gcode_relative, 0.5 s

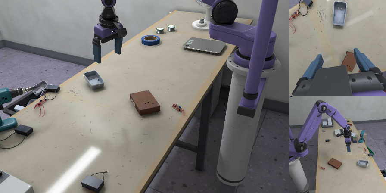R 513 87 203, 16 -4 -99, -23 -97 0, 94. Camera -83 890 634, 41 -74 -53, -88 -47 -2

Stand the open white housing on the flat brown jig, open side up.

G91 G1 X88.5 Y-42.7 Z-59.6 A-2.3 B-8.6 C-11.7 S94.0
